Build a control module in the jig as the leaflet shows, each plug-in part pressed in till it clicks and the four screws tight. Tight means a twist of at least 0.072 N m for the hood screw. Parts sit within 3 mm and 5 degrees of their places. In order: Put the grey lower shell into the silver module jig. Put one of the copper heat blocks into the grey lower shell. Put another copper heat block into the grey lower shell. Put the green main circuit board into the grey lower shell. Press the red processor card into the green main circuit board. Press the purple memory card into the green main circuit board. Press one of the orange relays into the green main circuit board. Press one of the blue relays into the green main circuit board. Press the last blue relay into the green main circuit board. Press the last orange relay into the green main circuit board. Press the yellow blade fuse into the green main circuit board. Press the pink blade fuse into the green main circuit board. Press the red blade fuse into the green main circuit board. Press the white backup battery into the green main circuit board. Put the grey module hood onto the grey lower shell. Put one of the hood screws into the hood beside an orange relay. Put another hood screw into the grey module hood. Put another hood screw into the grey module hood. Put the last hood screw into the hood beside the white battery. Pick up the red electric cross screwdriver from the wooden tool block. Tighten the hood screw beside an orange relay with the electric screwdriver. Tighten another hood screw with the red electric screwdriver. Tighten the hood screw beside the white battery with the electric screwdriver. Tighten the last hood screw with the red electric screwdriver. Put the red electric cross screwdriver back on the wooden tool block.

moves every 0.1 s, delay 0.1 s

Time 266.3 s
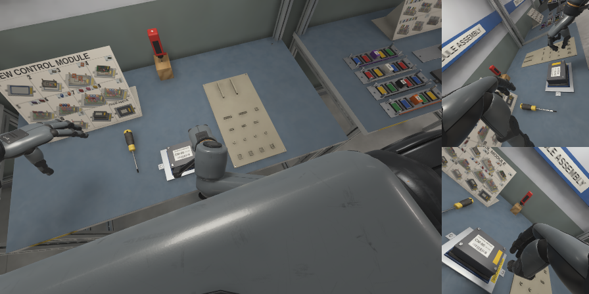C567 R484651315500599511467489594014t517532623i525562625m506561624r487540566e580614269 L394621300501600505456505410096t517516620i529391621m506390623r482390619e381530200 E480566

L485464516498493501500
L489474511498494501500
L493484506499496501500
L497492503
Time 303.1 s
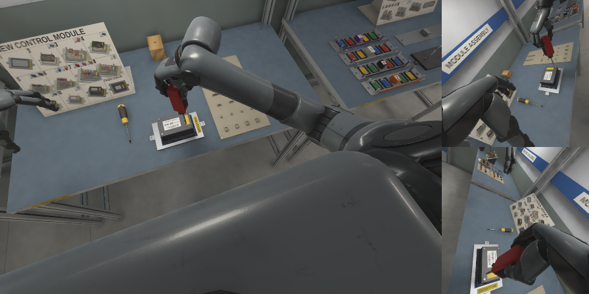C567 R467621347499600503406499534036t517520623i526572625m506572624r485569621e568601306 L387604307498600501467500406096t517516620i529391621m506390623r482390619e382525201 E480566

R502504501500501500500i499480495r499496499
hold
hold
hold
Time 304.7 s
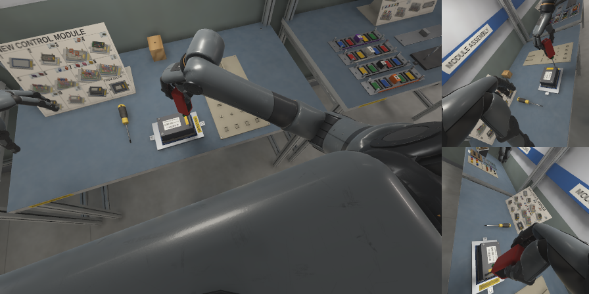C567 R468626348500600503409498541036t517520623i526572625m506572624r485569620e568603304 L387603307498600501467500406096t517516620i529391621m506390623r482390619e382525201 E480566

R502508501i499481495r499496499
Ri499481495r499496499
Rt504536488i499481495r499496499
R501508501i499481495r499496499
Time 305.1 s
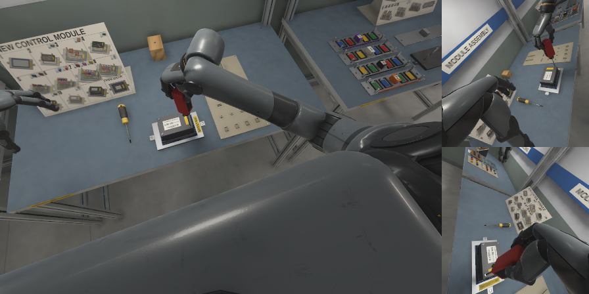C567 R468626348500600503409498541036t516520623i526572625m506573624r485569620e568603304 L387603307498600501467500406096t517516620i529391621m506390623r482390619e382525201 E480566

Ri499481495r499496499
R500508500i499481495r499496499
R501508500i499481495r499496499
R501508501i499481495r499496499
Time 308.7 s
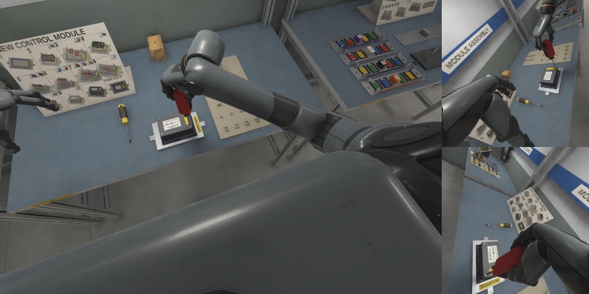C567 R468627348500600503408499539036t509519623i525568624m506573624r485572621e569603303 L387603307498600501467500406096t517516620i529391621m506390623r482390619e382525201 E480566

Rt518539487i500487497r498495499
R501506501t519539487i500487497r498495499
Ri500486496r498495499
Rt519539487i500486496r498495499
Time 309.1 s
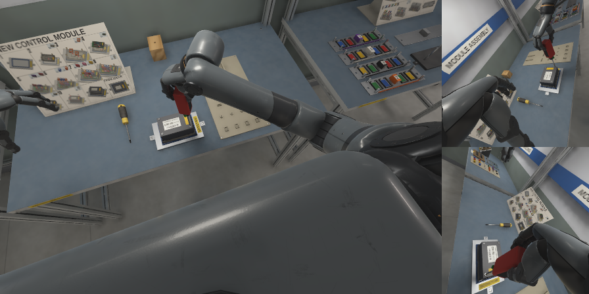C567 R468627348500600504408499539036t510519623i525569624m506573624r485572621e568603304 L387603307498600501467500406096t517516620i529391621m506390623r482390619e382525201 E480566

Ri500486496r498495499
Rt520540486i500486496r498495499
Ri500486496r498495499
R501506500i500486496r498495499
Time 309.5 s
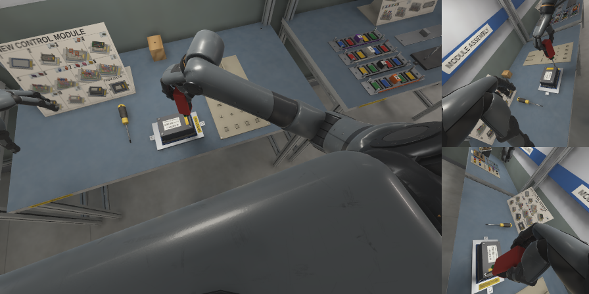C567 R468627348500600504408499538036t512519623i526569624m506573624r485571621e568603304 L387603307498600501467500406096t517516620i529391621m506390623r482390619e382525201 E480566

Rt519540486i500485496r498496499
Ri499485496r498496499
Ri499484496r498496499
Ri499484496m499486496r498496499
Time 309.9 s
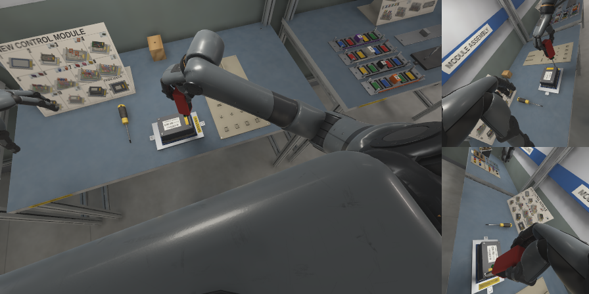C567 R468627348500600504408499538036t514519623i526569624m506573624r485571620e568603304 L387603307498600501467500406096t517516620i529391621m506390623r482390619e382525201 E480566

R501505500499502500500t518540486i499484496m499486496r498496499
R501503500499498500500i499484495r498496499
R501501500500493500500i499483495m499485495r498497500
R501500500500490500500i499483495r498497500
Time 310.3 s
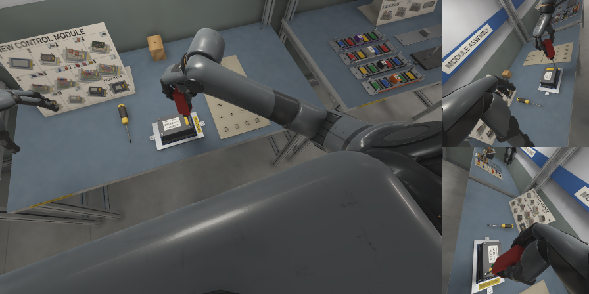C567 R469627348500600503406499535036t516519624i526570625m506573624r485570620e569602304 L387603307498600501467500406096t517516620i529391621m506390623r482390619e382525201 E480566

R501498499500490500500t514538486i499482495r498497500
R501498499500491500500i499480495r498497499
R501498499500492501500t509537486i499479494r498497500
R501497499500494501500t507536487i499479494r498498500
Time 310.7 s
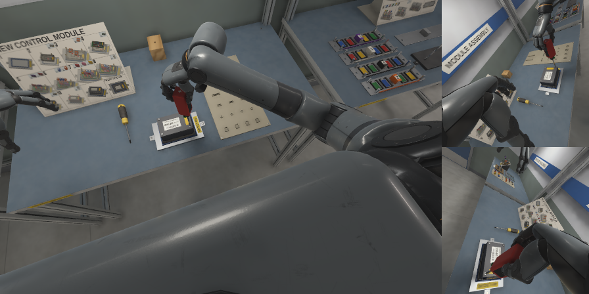C567 R469627347500600503401499516035t524520624i526573625m506572624r486567620e570599306 L387603307498600501467500406096t517516620i529391621m506390623r482390619e382525200 E480566

R501496499500496500500t505536487i499478494r498499500
R501495499500496500500t501536487i499478494m499488496r500497500
R501494499500497500500
R501494499500499500500
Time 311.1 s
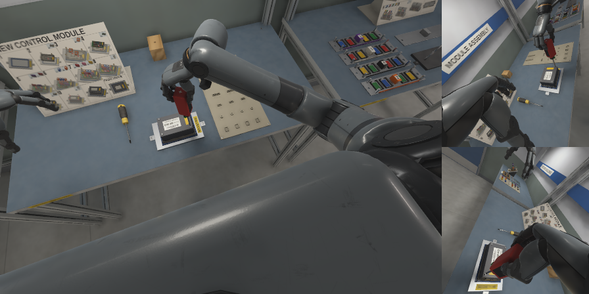C567 R470627347499600503400499508035t526520624i526573625m506571624r486566620e571598308 L387603307498600501467500406096t517516620i529391621m506390623r482390619e382525200 E480566

R501496499t500536488i499478494r500497499
R500498500500500500500t499536488i499478494
hold
Rt498536487i499478494
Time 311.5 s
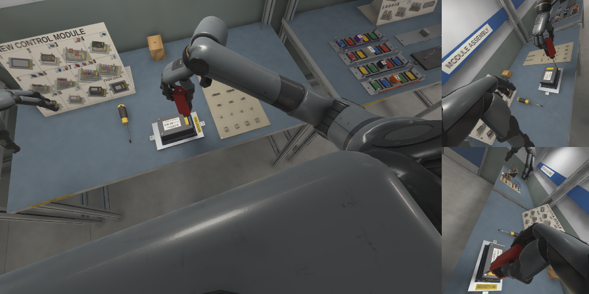C567 R470625348499600503400499507035t524520624i526573625m506571624r486565620e571597309 L387603307498600501467500406096t517516620i529391621m506390623r482390619e382525201 E480566

hold
R500497499500499500500
R500491499
R500486502500501500500t499536487i499479494
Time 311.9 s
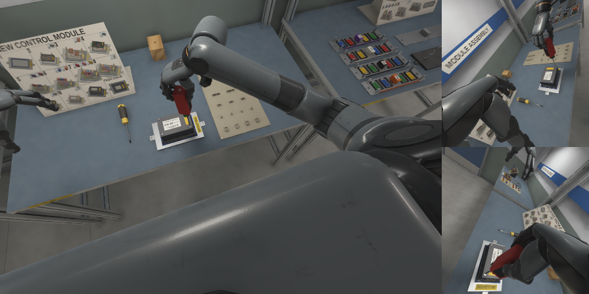C567 R469625347499600503400499506035t522520624i526573625m506571624r486566620e570597309 L387603307498600501467500406096t517516620i529391621m506390623r482390619e382525201 E480566

R497488510500505500500
R494493519500508499500t498536487i499479494
R491497526500511499500
R489500529500512500500
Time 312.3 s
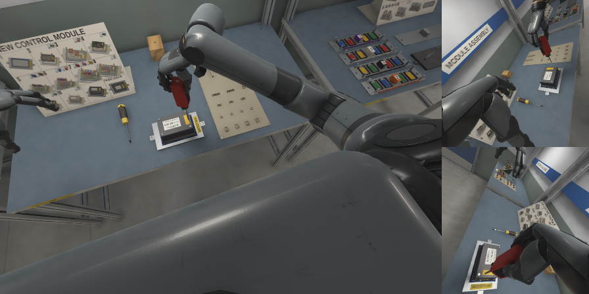C567 R468621352500600503401499512035t520520624i526572625m506572624r486566621e568596312 L387603307498600501467500406096t517516620i529391621m506390623r482390619e382525201 E480566

R489501528500512500500
R491502525500511500500
R494504515500507500500t500536487i499480494
R498506506
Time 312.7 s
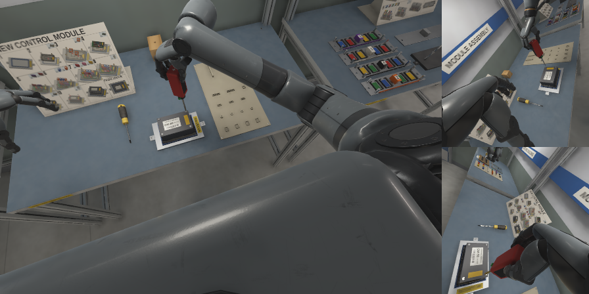C567 R463622365501600501405500531036t518520624i526572625m506572624r486567621e561594315 L387604307498600501467500406096t517516620i529391621m506390623r482390619e382525200 E480566

hold
Ri499481495
hold
hold
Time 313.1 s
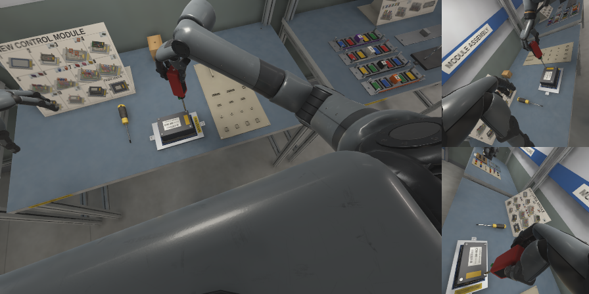C567 R463624366501600502405500532036t517520623i526571625m506572624r486568621e559594315 L387603307498600501467500406096t517516620i529391621m506390623r482390619e382525201 E480566

R500500498503502501500
R501500497504503501500
R502500497503502500500
R501498498
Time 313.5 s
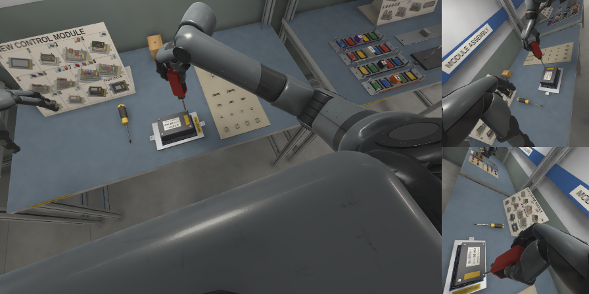C567 R463624365500600505406498534036t517520623i526571625m506572624r486568621e561596313 L387604307498600501467500406096t517516620i529391621m506390623r482390619e382525201 E480566

hold
hold
hold
hold
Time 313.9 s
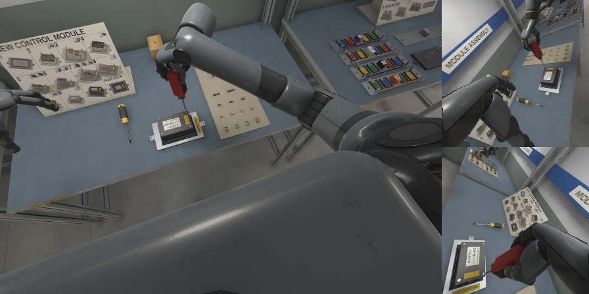C567 R463624365500600506406498535036t517520623i526571625m506572624r486568621e561596313 L387604307498600501467500406096t517516620i529391621m506390623r482390619e382525201 E480566

R500499499500501501500
R500499499500502501500
hold
hold
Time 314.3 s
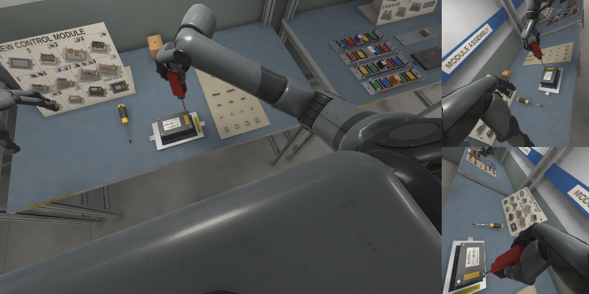C567 R463624365499600506407497536036t517520623i526571625m506572624r486568621e561596313 L387603307498600501467500406096t517516620i529391621m506390623r482390619e382525201 E480566

hold
R500500498500501500500
R501501498500502500500
R501502498
R501502499501501500500
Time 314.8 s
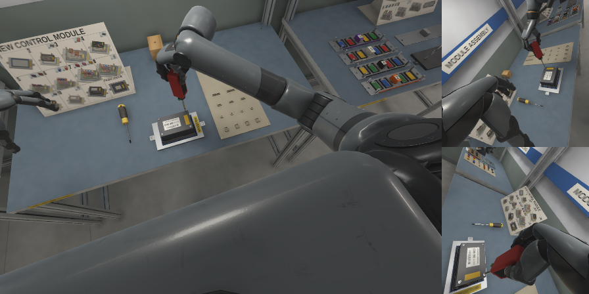C567 R463625365500600505407498538036t517520623i526571625m506572624r486568621e561597312 L387604307498600501467500406096t517516620i529391621m506390623r482390619e382525201 E480566

R500504500
R500505500t502537488i500482495r501493498
R500505499
R500508499
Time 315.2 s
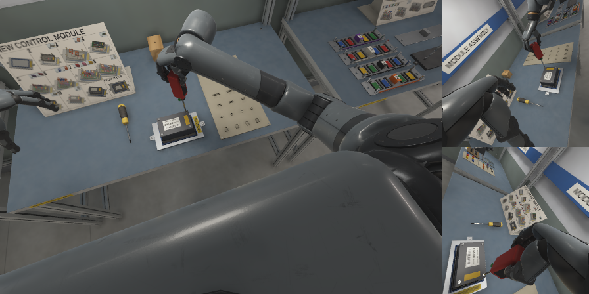C567 R463626365499600507408497538036t517520623i526571625m506572624r486568621e561597312 L387603307498600501467500406096t517516620i529391621m506390623r482390619e382525201 E480566

hold
R501508501499500499500
hold
hold
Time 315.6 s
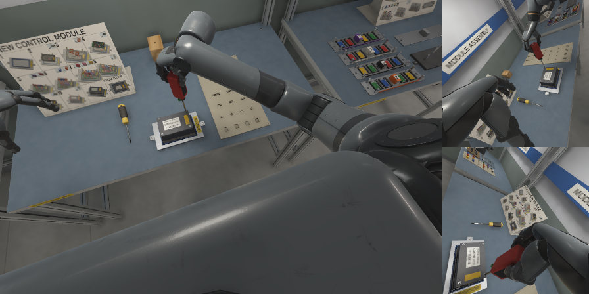C567 R462626365500600507408497538036t517519623i526571625m506572624r486568621e561597312 L387603307498600501467500406096t517516620i529391621m506390623r482390619e382525201 E480566

hold
hold
hold
hold
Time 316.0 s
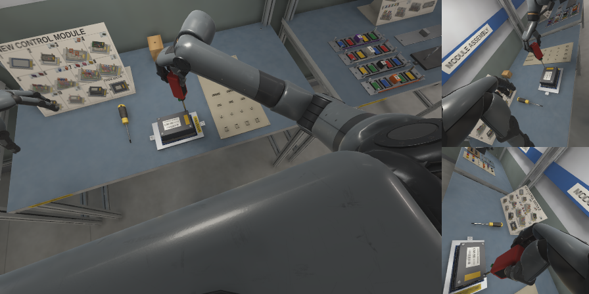C567 R462626365500600507408497538036t516519623i526571625m506572624r486568621e560597312 L387603307498600501467500406096t517516620i529391621m506390623r482390619e382525201 E480566

hold
hold
hold
hold
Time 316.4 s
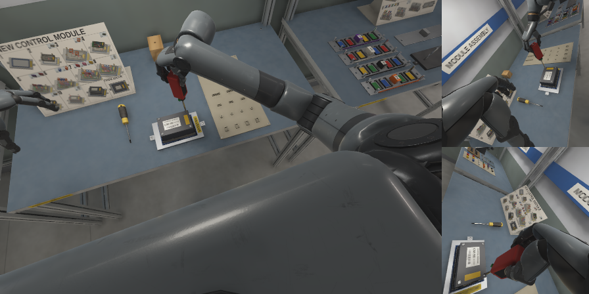C567 R463626365500600507408497538036t516519624i526571625m506572624r486568621e561597312 L387603307498600501467500406096t517516620i529391621m506390623r482390619e382525201 E480566

hold
hold
hold
hold
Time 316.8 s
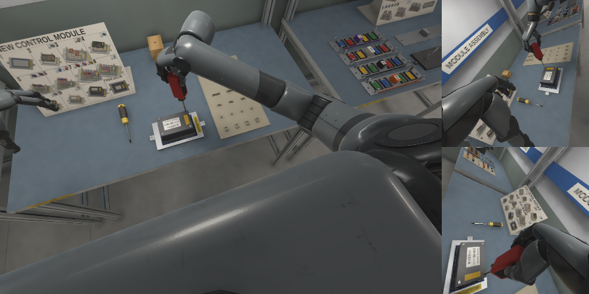C567 R463627365500600507408497538036t516519624i526571625m506572624r486568621e561597312 L387603307498600501467500406096t517516620i529391621m506390623r482390619e382525201 E480566

hold
hold
hold
R500507500
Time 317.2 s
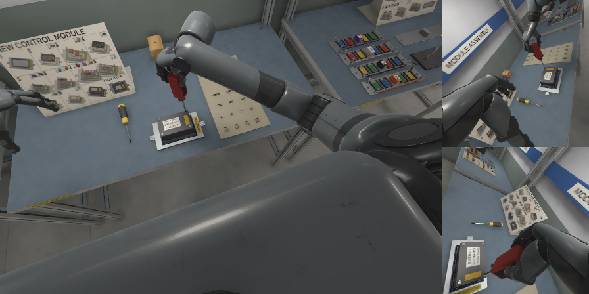C567 R463627365500600507408497538036t516519624i526571625m506572624r486568621e561597312 L387603307498600501467500406096t517516620i529391621m506390623r482390619e382525201 E480566

hold
hold
hold
hold
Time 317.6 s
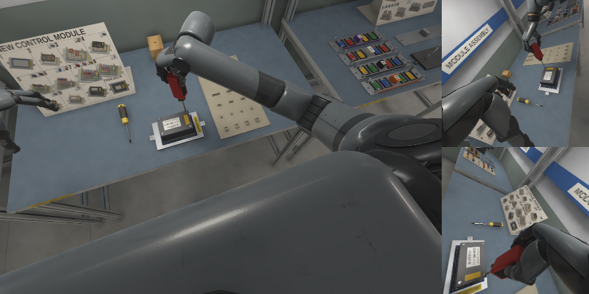C567 R462627365500600507408497538036t516519624i526571625m506572624r486568621e560597312 L387603307498600501467500406096t517516620i529391621m506390623r482390619e382525201 E480566

hold
R502506501
hold
hold
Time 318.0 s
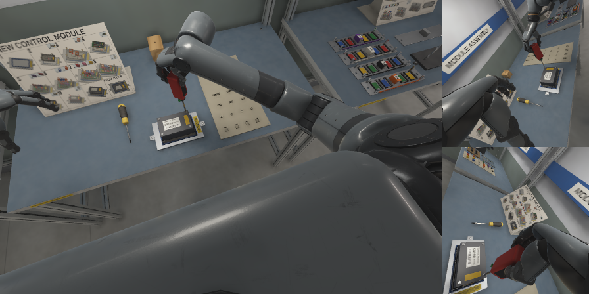C567 R462627365500600507408497538036t516519624i526571625m506572624r486568621e560597312 L387603307498600501467500406096t517516620i529391621m506390623r482390619e382525201 E480566

hold
R501506500
hold
Rt503537488i500482495r501492497
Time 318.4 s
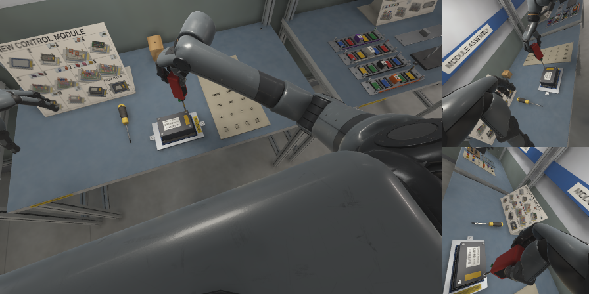C567 R463627365500600507408497538036t516519624i526571625m506572624r486568621e560597312 L387603307498600501467500406096t517516620i529391621m506390623r482390619e382525201 E480566

Ri500482495
Ri500482496
Ri500482496m499488496r501493498
Ri500482495m499488496
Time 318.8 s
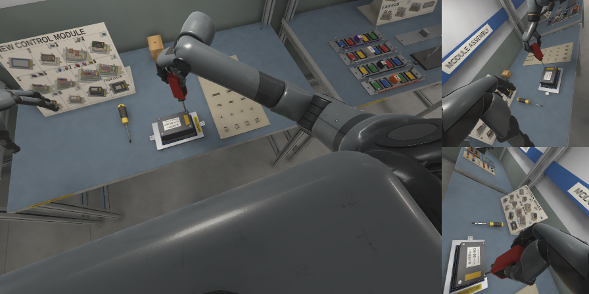C567 R463627365500600506408497538036t517519624i526571625m506572624r486568620e561598312 L387603307498600501467500406096t517516620i529391621m506390623r482390619e382525201 E480566

R501505501
Ri500482495
Rt504537488i500483495
R501506501
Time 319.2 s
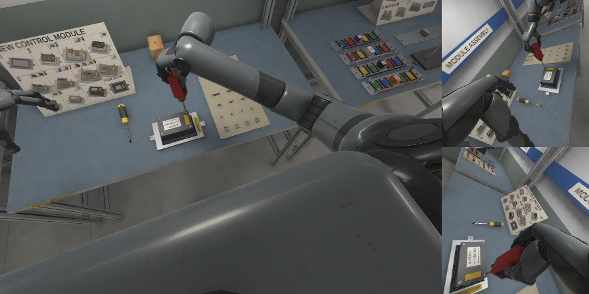C567 R463627365500600506408497538036t516519624i526571625m506572624r486568620e561598312 L387603307498600501467500406096t517516620i529391621m506390623r482390619e382525201 E480566

hold
hold
Ri500484496m499487496
hold
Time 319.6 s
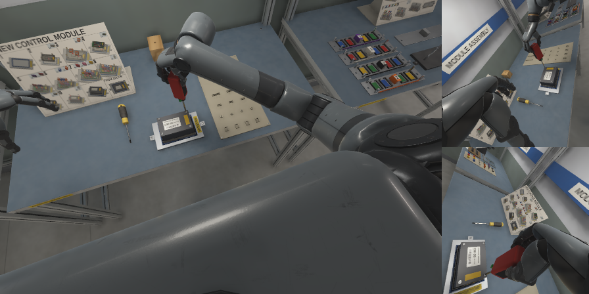C567 R462627365500600506407497538036t513519623i526570624m506573624r485570621e560597312 L387603307498600501467500406096t517516620i529391621m506390623r482390619e382525201 E480566

Rt510537488i500485496m499486496r501492497
Rt513538488i500487497m499486496
Rt516539488i500488497m499486496
Rt517539488i500488497m499486496
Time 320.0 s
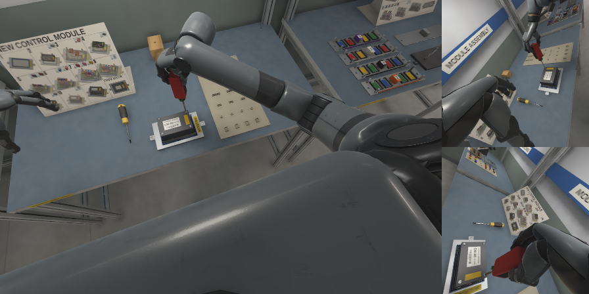C567 R462627365500600507407497536035t507519623i525568624m506573624r485570620e561597312 L387603307498600501467500406096t517516620i529391621m506390623r482390619e382525201 E480566

R502505501t518539488i500488497m499486496
hold
Rt519539487i500488496m499485495
hold
Rt520539487i500488497m499485496r500493498
hold
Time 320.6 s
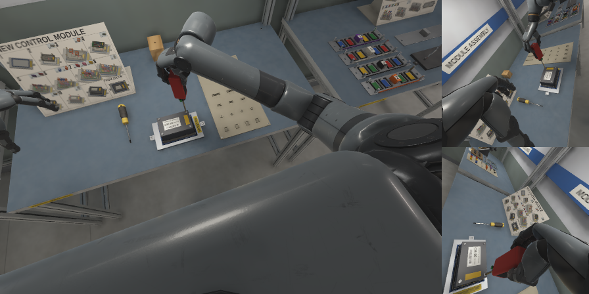C567 R463627365500600506407497536036t509519623i525568624m506574624r485570620e561597312 L387603307498600501467500406096t517516620i529391621m506390623r482390619e382525201 E480566

Rt520540487i500487497m499485496r500493498
Ri500486496m499485495
R501505501500502500500
R501503500500498500500t519539486i500486496m499485495r500494498
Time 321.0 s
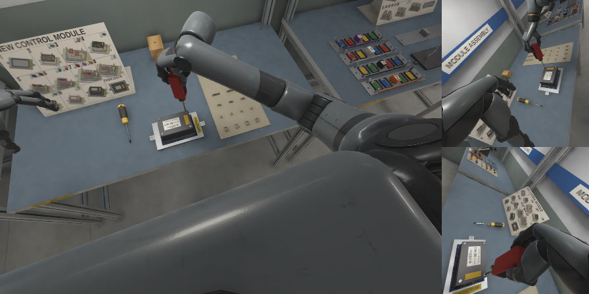C567 R463627365499600506406497535036t512519623i526569624m506574624r485569620e561597312 L387603307498600501467500406096t517516620i529391621m506390623r482390619e382525201 E480566

R502501500499493500500t519540486i500486496m499486495r500494498
R502501500499490500500i500485496m499486496
R501500499500489500500i499484496m499486496
R501499498500489500500t513538487i499483496m499486496
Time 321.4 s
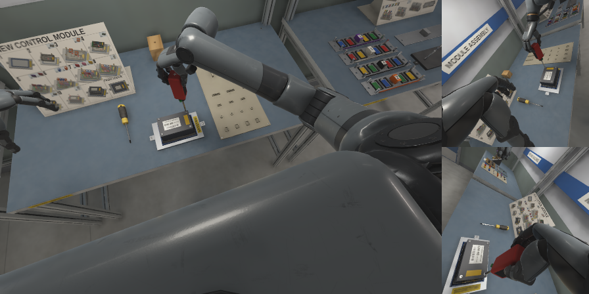C567 R463627364499600506402498520036t519520624i526571625m506573624r486566619e562595313 L387603307498600501467500406096t517516620i529391621m506390623r482390619e382525200 E480566

R501498498500489500500i499481495m499486496r500496499
R501498499500490500500
R501497500501492500500t505535487i499478494m499486496
R501496500501493501500
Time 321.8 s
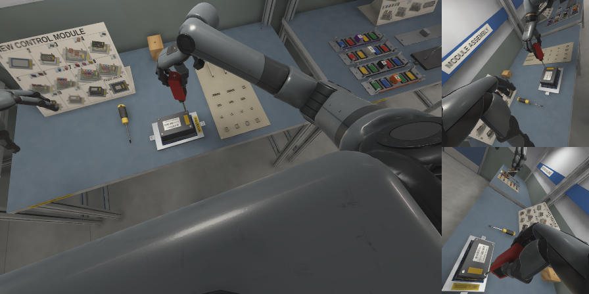C567 R464627364498600505400498504035t525521624i526573625m506572624r486564619e562592316 L387603307498600501467500406096t517516620i529391621m506390623r482390619e382525201 E480566

R502496499500494501500t501535488i499478494m499487496r500498500
R501495499500495500500
R500494499500496500500t498535488i499478494m499488496
R500496500
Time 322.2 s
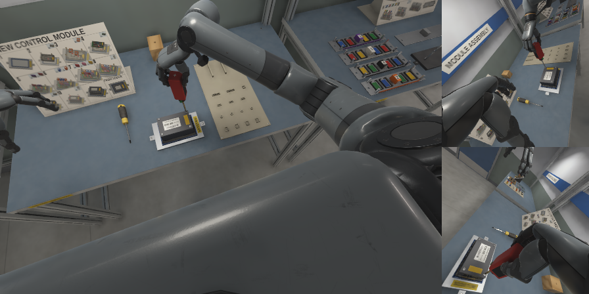C567 R464626364497600506400498492035t527521624i526573625m506571624r486562619e561591317 L387603307498600501467500406096t517516620i529391621m506390623r482390619e382525201 E480566

R501497500
R501498500t498535488i499478494m499488496r500497499
hold
Rt497535488i499478494
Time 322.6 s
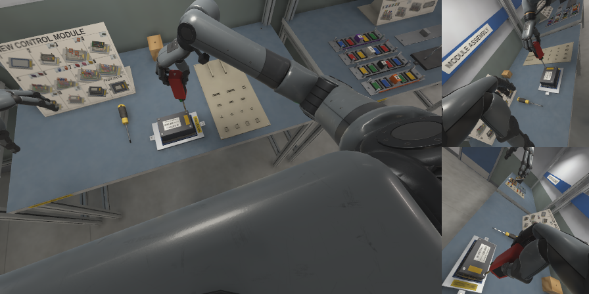C567 R464625364497600505400497492035t525521624i526573625m506571624r486563619e561590318 L387604307498600501467500406096t517516620i529391621m506390623r482390619e382525201 E480566

hold
R500497499t497535487i499478494m499487495r500497499
R500489499t497535487i499479494m499487495
R501479500
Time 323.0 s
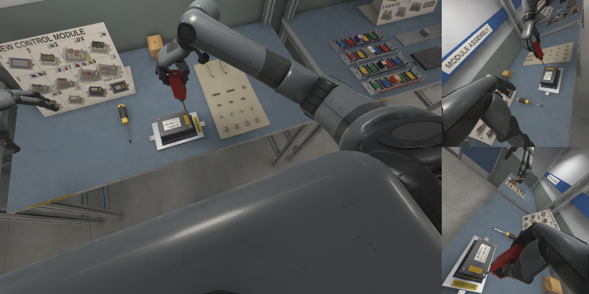C567 R464625364497600505400498492035t521520624i526573625m506572624r486564619e561590318 L387603307498600501467500406096t517516620i529391621m506390623r482390619e382525201 E480566

R501471503500504500500i500480494m499487495
R502470506500508500500i500481494m499487495r500496499
R502478510500512500500i500481495
R503491513500516500500i500481495
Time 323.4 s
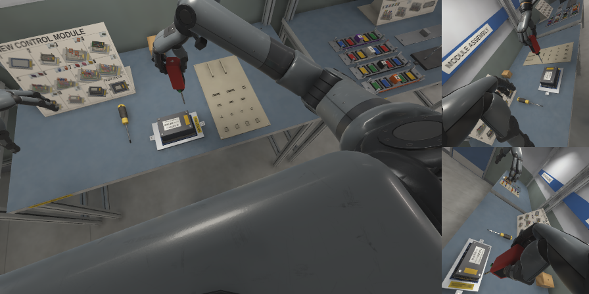C567 R464613366497600506400497500036t518520624i526572625m506572624r486565620e561587320 L387603307498600501467500406096t517516620i529391621m506390623r482390619e382525201 E480566

R503498515500517500500i500482495m499486495
R504501515500517500500i500481495m499486495
R504502514500518500500i500481495m499486495
R504501514500518500500t501536487i500481495m499486495
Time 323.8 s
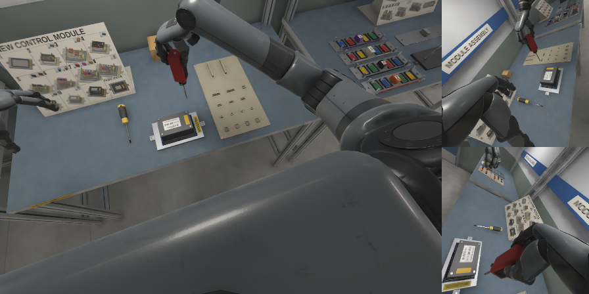C567 R466613373499600505403498526036t518520624i526572625m506573624r486565620e561588320 L387604307498600501467500406096t517516620i529391621m506390623r482390619e382525201 E480566

R504500514501517501500i500481495m499486495
R504501515501517501500i500482495m499486495
R503502515500518500500i500482495m499486495
R503501515500518500500i500482495m499486495
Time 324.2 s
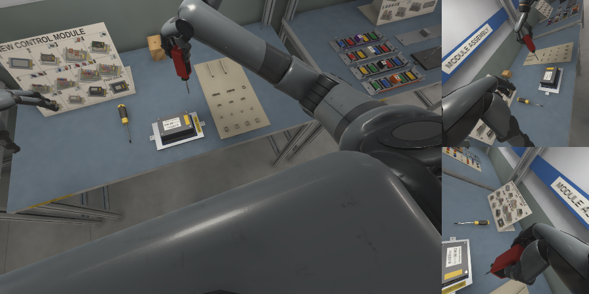C567 R467614378499600506412497547036t517520624i526571625m506573624r486565620e561589319 L387603307498600501467500406096t517516620i529391621m506390623r482390619e382525201 E480566

R503501515500517500500t501536488i500482495m499486495
R503501515500517500500i500482495m499486495
R503501515501518500500i500482495m499486495
R503501515501518500500i500482495m499486495
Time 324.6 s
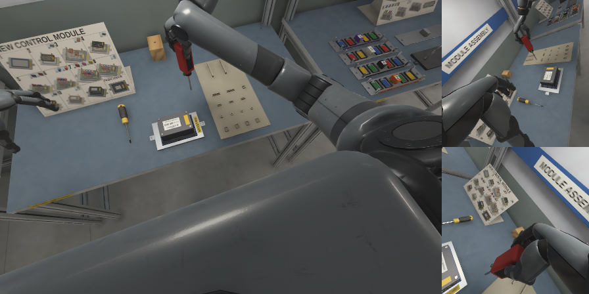C567 R468615386501600505431497572036t517520624i526571625m506573624r486566620e557590318 L387604307498600501467500406096t517516620i529391621m506390623r482390619e382525201 E480566

R503501514500517500500i500482495m499486495
R503501514500517500500i500482495m499486495
R503501515501518500500i500482495m499486495
R503501514501517500500i500482495m499486495
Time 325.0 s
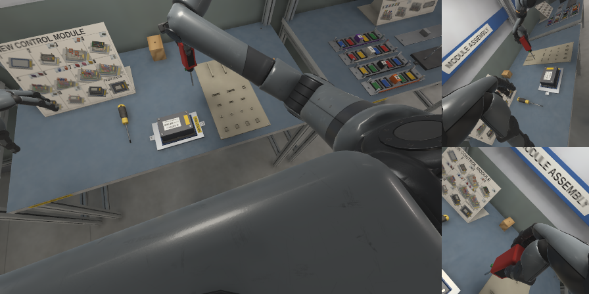C567 R470616393502600504452497588036t516520624i526571625m506573624r486566620e552590319 L387603307498600501467500406096t517516620i529391621m506390623r482390619e382525201 E480566

R504501511500514500500i500482495m499486495
R503500508500511500500i500482495m499486495
R502499505500506500500i500482495m499486495
R500499501500502500500i500482495m499486495
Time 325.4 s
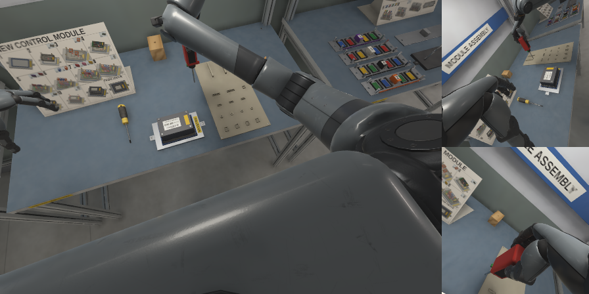C567 R471617397502600504470497595036t516520624i526571625m506573624r486566620e547589319 L387604307498600501467500406096t517516620i529391621m506390623r482390619e382525201 E480566

Rt503536488i500482495m499486495
Ri500482495m499486495
Ri500482495m499486495
Ri500482495m499486495 B505500501
Ri500482495m499486495 B514500503
